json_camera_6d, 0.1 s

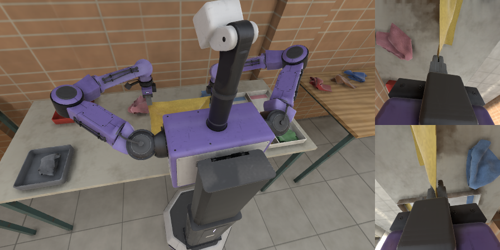R 150 -140 1048, -3 66 75, -21 -74 64, 6. L -209 -123 949, -4 65 76, 21 75 -63, 2. Base. Camera 1667, 3 -65 -76
{"right": {"position": [0.150, -0.140, 1.048], "rotation": [-0.978, 0.137, -0.158, -0.207, -0.742, 0.638], "gripper": 0.006}, "left": {"position": [-0.209, -0.123, 0.949], "rotation": [0.978, -0.133, 0.160, 0.205, 0.746, -0.634], "gripper": 0.002}, "base": [0.000, 0.000, 0.000]}

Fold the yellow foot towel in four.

{"right": {"position": [0.146, -0.144, 1.074], "rotation": [-0.978, 0.135, -0.159, -0.206, -0.744, 0.635], "gripper": 0.004}, "left": {"position": [-0.215, -0.128, 0.976], "rotation": [0.978, -0.135, 0.160, 0.206, 0.749, -0.630], "gripper": 0.000}, "base": [0.000, 0.000, 0.000]}
